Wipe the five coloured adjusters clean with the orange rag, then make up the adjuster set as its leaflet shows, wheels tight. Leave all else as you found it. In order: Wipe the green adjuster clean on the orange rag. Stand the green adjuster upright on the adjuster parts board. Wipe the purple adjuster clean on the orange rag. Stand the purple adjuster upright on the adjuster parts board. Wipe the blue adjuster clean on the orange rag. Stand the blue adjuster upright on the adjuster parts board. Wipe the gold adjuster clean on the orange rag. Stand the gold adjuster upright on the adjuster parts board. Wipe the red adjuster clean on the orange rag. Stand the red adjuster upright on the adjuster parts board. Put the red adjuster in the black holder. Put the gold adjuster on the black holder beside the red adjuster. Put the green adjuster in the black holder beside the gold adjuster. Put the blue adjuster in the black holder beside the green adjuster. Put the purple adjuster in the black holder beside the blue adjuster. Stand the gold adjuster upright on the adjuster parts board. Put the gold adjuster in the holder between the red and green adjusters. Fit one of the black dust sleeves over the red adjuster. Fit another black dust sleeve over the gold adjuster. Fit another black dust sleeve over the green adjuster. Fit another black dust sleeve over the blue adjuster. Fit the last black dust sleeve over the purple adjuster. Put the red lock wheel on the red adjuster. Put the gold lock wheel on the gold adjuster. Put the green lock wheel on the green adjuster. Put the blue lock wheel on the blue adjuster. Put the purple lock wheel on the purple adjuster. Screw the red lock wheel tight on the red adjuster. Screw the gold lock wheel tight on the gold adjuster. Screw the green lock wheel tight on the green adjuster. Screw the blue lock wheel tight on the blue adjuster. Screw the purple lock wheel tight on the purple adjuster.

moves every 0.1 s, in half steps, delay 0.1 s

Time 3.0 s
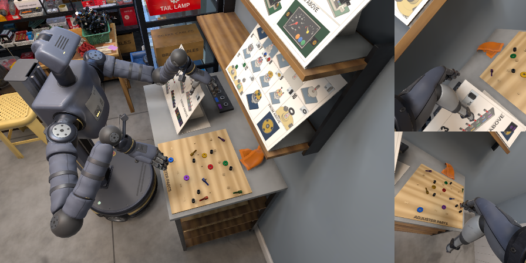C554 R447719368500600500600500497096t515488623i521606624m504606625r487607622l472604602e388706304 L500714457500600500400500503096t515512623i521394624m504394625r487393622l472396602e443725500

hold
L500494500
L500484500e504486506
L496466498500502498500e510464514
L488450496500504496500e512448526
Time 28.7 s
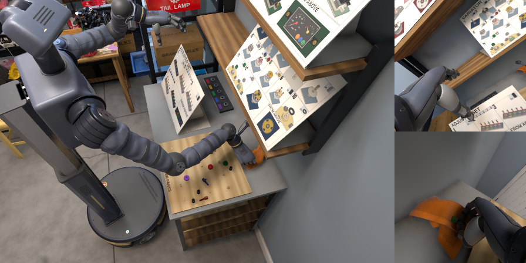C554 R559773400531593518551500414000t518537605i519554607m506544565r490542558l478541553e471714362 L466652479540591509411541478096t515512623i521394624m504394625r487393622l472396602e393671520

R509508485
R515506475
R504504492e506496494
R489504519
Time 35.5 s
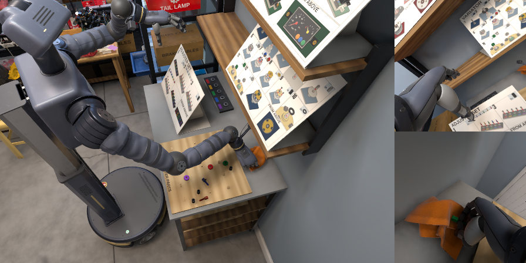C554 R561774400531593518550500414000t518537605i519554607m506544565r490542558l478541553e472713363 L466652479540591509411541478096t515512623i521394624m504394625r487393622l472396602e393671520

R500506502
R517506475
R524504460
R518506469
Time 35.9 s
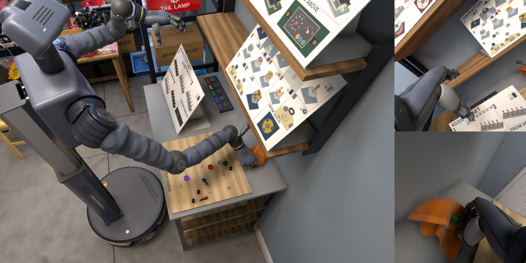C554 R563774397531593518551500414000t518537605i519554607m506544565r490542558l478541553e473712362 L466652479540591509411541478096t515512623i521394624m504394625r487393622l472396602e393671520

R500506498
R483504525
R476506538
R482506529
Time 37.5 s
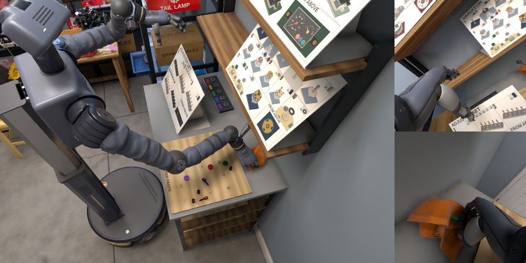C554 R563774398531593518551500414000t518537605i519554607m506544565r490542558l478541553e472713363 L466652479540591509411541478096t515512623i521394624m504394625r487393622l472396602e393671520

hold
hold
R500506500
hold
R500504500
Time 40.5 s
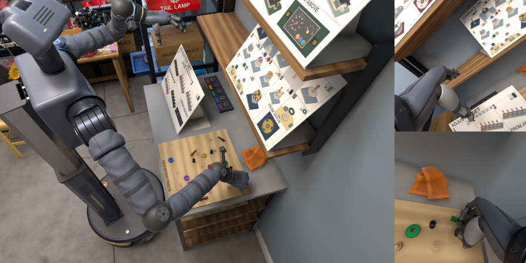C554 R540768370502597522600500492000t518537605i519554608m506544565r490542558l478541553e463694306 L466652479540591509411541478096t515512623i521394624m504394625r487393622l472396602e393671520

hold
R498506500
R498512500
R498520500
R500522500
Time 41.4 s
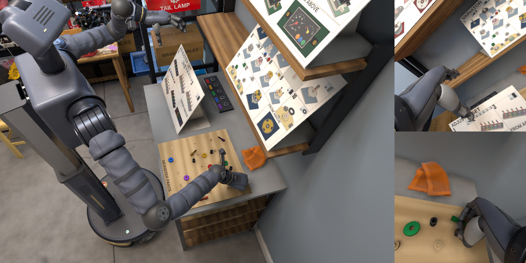C554 R540773370502597522600500492000t518537605i519554608m506544565r490542558l478541553e462697308 L466652479540591509411541478096t515512623i521394624m504394625r487393622l472396602e393671520

hold
hold
Rt500501500i500498499
Rt500500499i499500500m500500501r500499500
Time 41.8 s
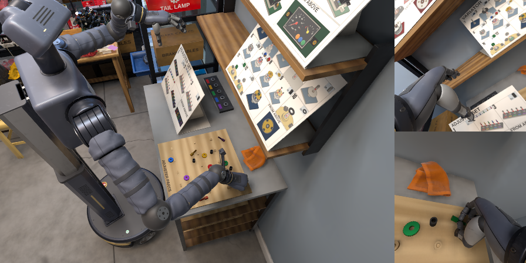C554 R540773370502597522600500492000t518537605i519554608m506544564r490542557l478541553e462697308 L466652479540591509411541478096t515512623i521394624m504394625r487393622l472396602e393671520

Rt500498500i500502500
Rt500497501i500503500
Rt500496501i499504500
Rt500494502i499508500m500500502r500500502l500500502
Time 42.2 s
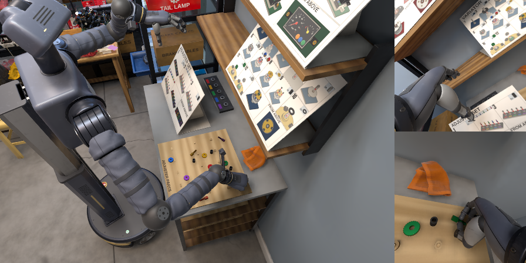C554 R540774370502597522600500492002t518534606i519557608m506544565r490541558l478541553e462697308 L466652479540591509411541478096t515512623i521394624m504394625r487393622l472396602e393671520

Rt500497500i499508500m500499505r500499504l500500503
Rm500500506l500499503
Ri500501500m500500506l500500503
Rm500500504r500500502l500500502
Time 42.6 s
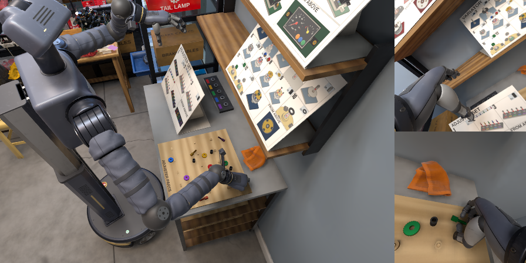C554 R540773370502597522600500492008t518531606i518564608m506544571r490540561l478540556e462697308 L466652479540591509411541478096t515512623i521394624m504394625r487393622l472396602e393671520

Rt500499501m500500503r500500502l500500502
Rr500500502
R500500500508498500500r500500502
R500500500522498499500r500500502l501500501
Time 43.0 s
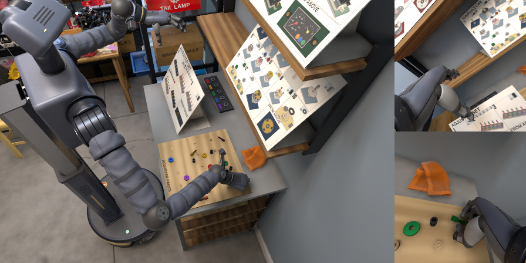C554 R540773371502597524600500492008t518530606i518564608m506544574r490540564l478540558e462697307 L466652479540591509411541478096t515512623i521394624m504394625r487393622l472396602e393671520

R500500496534500498500r500500502
R498500496538500498500l501499501
R500500498530500496500
R500500500516500497500
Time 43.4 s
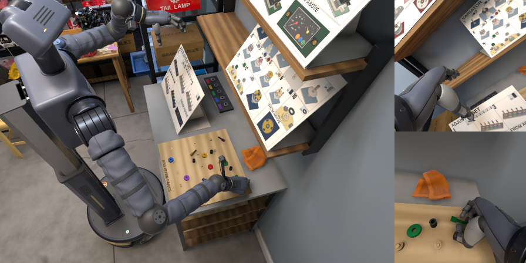C554 R540773371503589546600500493009t518530607i518564608m506544574r490540566l479540559e459696304 L466652479540591509411541478096t515512623i521394624m504394625r487393622l472396602e393671520

hold
hold
hold
Rt500505500i501495500
hold
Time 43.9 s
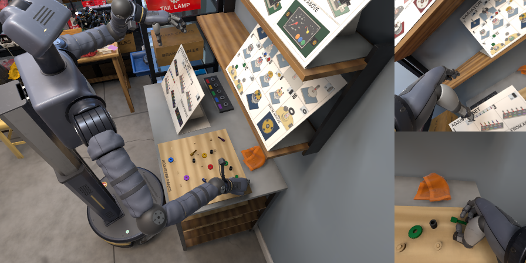C554 R540773371504587548600500492008t518530607i518564608m506544574r490540566l479539559e458696304 L466652479540591509411541478096t515512623i521394624m504394625r487393622l472396602e393671520

Ri500495500
Ri500495500
Rt500501500i500495500
Rt500502500i501495500
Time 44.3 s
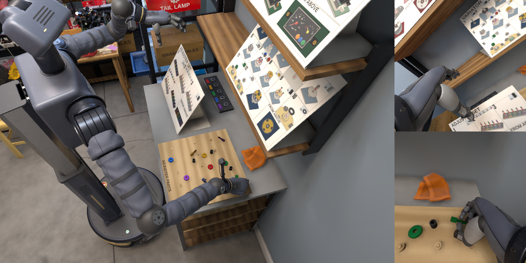C554 R540773371504587548600500492000t518535607i518557608m506544574r490540566l479539559e458696304 L466652479540591509411541478096t515512623i521394624m504394625r487393622l472396602e393671520

Rt500503500i501495500
Rt500500499i500499499
Rt500502497i500497497m500500498r500500498l500500499
Rm500500497r500500497l500500497
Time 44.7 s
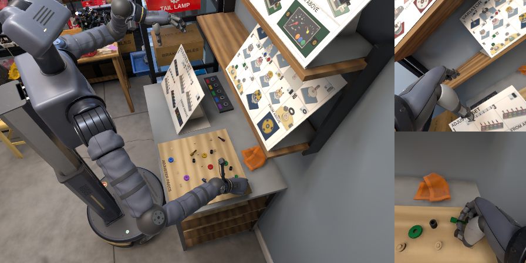C554 R540773371504587548600500492000t518535607i519554608m506544574r490540566l479539559e458696304 L466652479540591509411541478096t515512623i521394624m504394625r487393622l472396602e393671520

Rt501504498i501496498m500500497
Rm500500497r500500497
Rm500500497r500500497l501501498
Rt500504499m500500497l501501498
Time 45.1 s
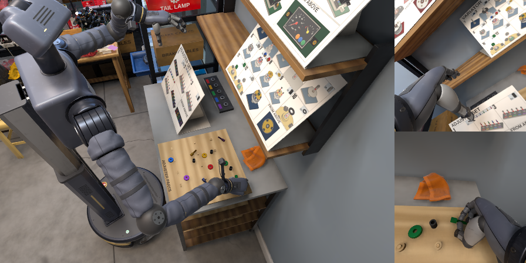C554 R540773371504587548600500492000t518536606i519553607m507544570r490540562l479539556e458696304 L466652479540591509411541478096t515512623i521394624m504394625r487393622l472396602e393671520

Rm500500497r500500497l500501498
R500496500
R498490500498500500500m500500497r500501498l500501498
R498482500484500503500
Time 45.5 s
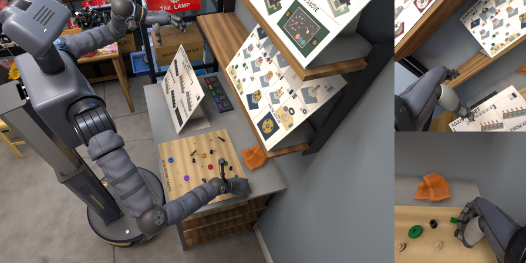C554 R540773371504588548600500492000t518536606i519553607m507544567r490540559l478541554e458695303 L466652479540591509411541478096t515512623i521394624m504394625r487393622l472396602e393671520

R500476502464500504500
R500472504444500503500r500501499
R500474504428500504500
R500478502422500507500
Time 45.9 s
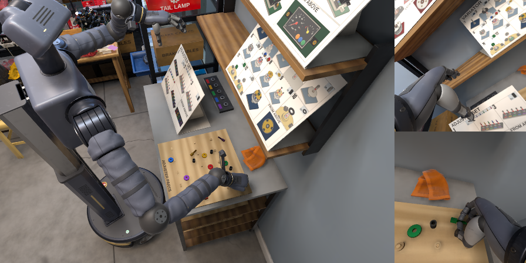C554 R540768370502598520600500492000t518536606i519553607m507544565r490541558l479541553e464695308 L466652479540591509411541478096t515512623i521394624m504394625r487393622l472396602e393671520

R500484502420500507500
R500492502420500507500
R500494502418500507500
R500496502418500507500e540524604
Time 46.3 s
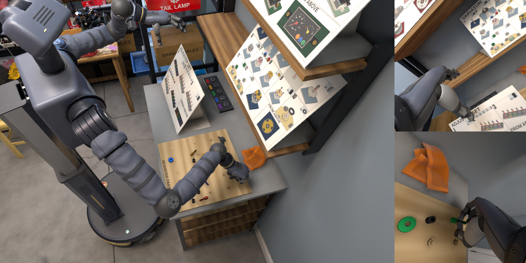C554 R540765368497593464600500492000t518536606i519553607m507544565r490542558l479541552e472702325 L466652479540591509411541478096t515512623i521394624m504394625r487393622l472396602e393671520

R500496504420500507500
R502496504430498506500
R500498504448498503500
R498498500470500502500
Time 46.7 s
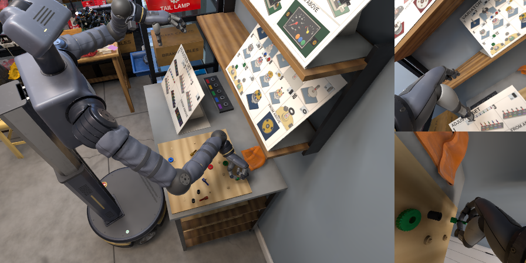C554 R540763367494562422600500492000t518536606i519553607m507544565r490542558l479541552e477706344 L467652479540591509411541478096t515512623i521394624m504394625r487393622l472396602e393671520

R498500498488500501500
hold
hold
R500500502
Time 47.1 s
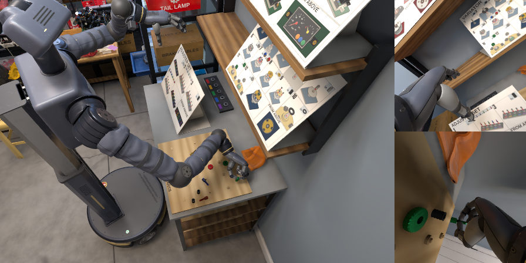C554 R540763366493554416600500492000t518536606i519553607m507544565r490542558l479541552e477706346 L466652479540591509411541478096t515512623i521394624m504394625r487393622l472396602e393671520

R502504504
R504510506
R504516506
R502518504
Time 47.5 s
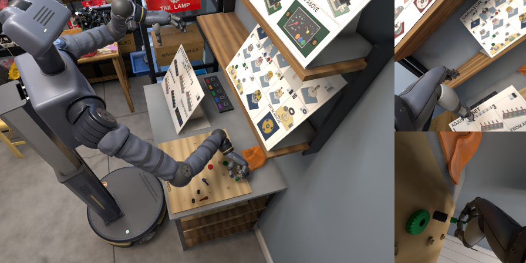C554 R541764367493554416600500492000t518536606i519553607m507544565r490542558l479541552e477707348 L466652479540591509411541478096t515512623i521394624m504394625r487393622l472396602e393671520

R500518504
R498514502
R498508502
R498506504
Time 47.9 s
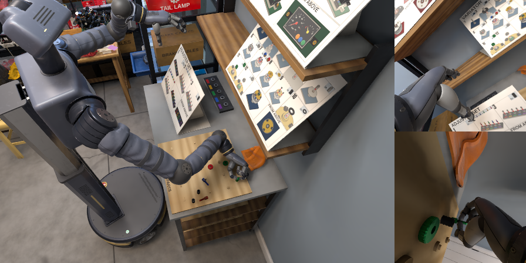C554 R541767368493555416600500492000t517536606i519553607m507544565r490542558l479541552e477707350 L466652479540591509411541478096t515512623i521394624m504394625r487393622l472396602e393671520

R498504504
Rt502503499i500497499r499501500
hold
hold
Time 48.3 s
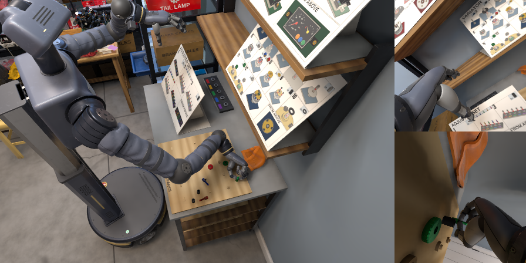C554 R541767369494555416600500492000t517536606i519553608m507544565r490542558l479541552e477708351 L466652479540591509411541478096t515512623i521394624m504394625r487393622l472396602e393671520

Rt501502499i500498499
Rt499500500i500500499r501500500
Rt500498500i500502500
Rt500497500i500503500
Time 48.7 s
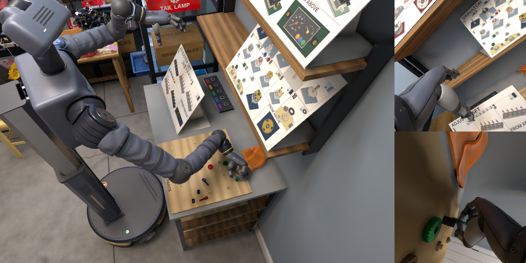C554 R540767369494555416600500492000t517536606i519554607m507544565r490542558l479541552e477708351 L466652479540591509411541478096t515512623i521394624m504394625r487393622l472396602e393671520

Rt500496500i499504500
Rt500492501i499511501m500500502r499499502l500499502
Rt500490502i498513501m500499506l500498503
Ri499508500m500500506r500497504l500499502
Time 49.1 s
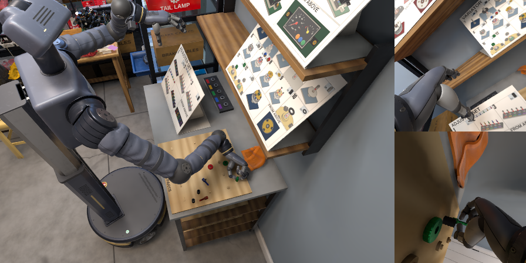C554 R540768369493555416600500492008t517529606i518562608m507544566r490542559l479541553e477708351 L466652479540591509411541478096t515512623i521394624m504394625r487393622l472396602e393671520

Rt501498500i500502500m500500506r500498504l500500502
Rt500503499i500499500l500500502
Rt500504499m500500503r500500502
Rr500500502l500500502
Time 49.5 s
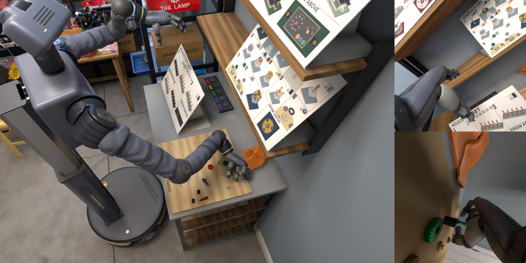C554 R540768369493555416600500492014t517526607i517566608m507543573r490539563l478540556e477708351 L466652479540591509411541478096t515512623i521394624m504394625r487393622l472396602e393671520

hold
Rr500500502l500500502
Rr500501501
Rr500501501l501499502
Rl501499501
R500498500t500501499i500498499
R500494500t501504499i501496499m500500498r500500498l500500498
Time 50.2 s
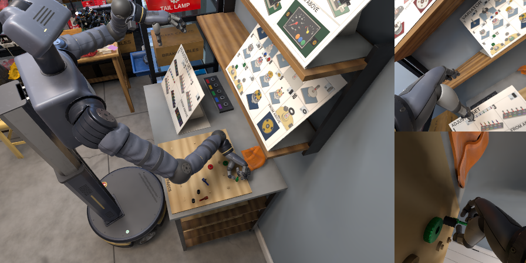C554 R540768369493555416600500492011t517528606i517566608m507543574r490540566l479539560e477708351 L466652479540591509411541478096t515512623i521394624m504394625r487393622l472396602e393671520

R500484500t500501500i500499500m499500500r499500500l500500499
R498474504500498500500t500503499i500498499m500500499r500500499l500500499
R495466516506492500500t500499500i500500501m500500501r500500501l500500501
R488462533512484499500t500502499i500497499m500500499r500500499l500500499
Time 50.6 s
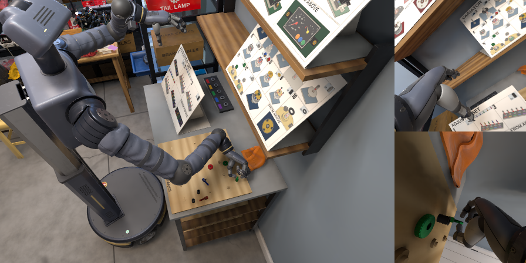C554 R540763370496556417600500495007t517531605i518563607m506543573r490540565l478539559e477706348 L466652479540591509411541478096t515512623i521394624m504394625r487393622l472396602e393671520

R480468559520472501500t500498501i500501501m500500501r500500501l500500501
R473478588530460504500t500499501i500501500
R469488608539450508500e498492470
R465496616543444511500e498492472
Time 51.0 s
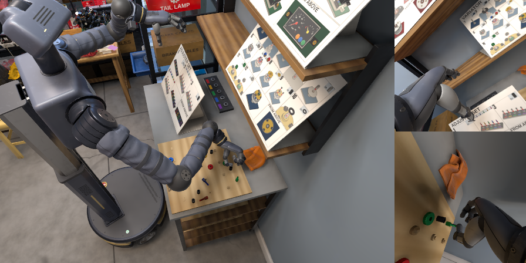C554 R536758388515572432597501523008t517530606i518564607m506543574r490540566l478539559e477705341 L466652479540591509411541478096t515512623i521394624m504394625r487393622l472396602e393671520

R463502620543442515500e497494480
R463504624541442520500e499496490
R467506618537444522500
R471510608534448524500
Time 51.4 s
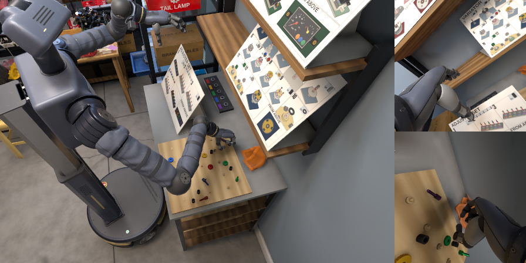C554 R528760415526590465580501561009t517530606i518564607m506543574r490540566l478539560e477704339 L466652479540591509411541478096t515512623i521394624m504394625r487393622l472396602e393671520

R475514588525458522500
R484518561517472517500
R490518537511484509500
R497512514506492504500
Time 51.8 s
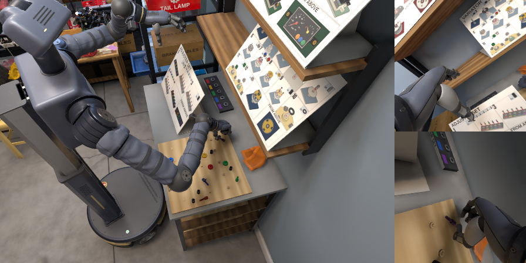C554 R524763429521596482564500577009t517530606i518564607m506543574r490540566l478539560e477705342 L466652479540591509411541478096t515512623i521394624m504394625r487393622l472396602e393671520

R500506502
hold
hold
R500500500
hold
